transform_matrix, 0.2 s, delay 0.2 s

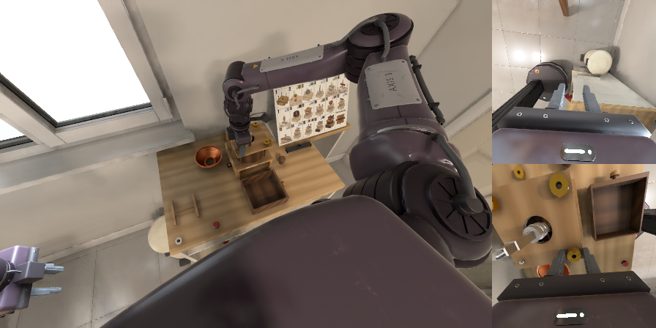R 491 -257 172, -1 1 -100, -96 30 1, 35. L 365 340 212, 1 0 -100, 98 -17 1, 35. Base. Head -33 56. Camera 115 -38 716, 47 -30 -83, -54 -84 0
right matrix: -0.296 -0.955 -0.005 0.491 -0.955 0.296 0.008 -0.257 -0.006 0.007 -1.000 0.172; gripper: 0.035
left matrix: 0.173 0.985 0.007 0.365 0.985 -0.173 0.000 0.340 0.001 0.007 -1.000 0.212; gripper: 0.035
base: 0.000 0.000 0.000
head: -0.572 0.977

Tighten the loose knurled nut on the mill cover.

right matrix: 0.528 -0.849 -0.003 0.491 -0.849 -0.528 0.009 -0.257 -0.009 -0.002 -1.000 0.172
left matrix: 0.173 0.985 0.006 0.365 0.985 -0.173 0.000 0.340 0.001 0.006 -1.000 0.212
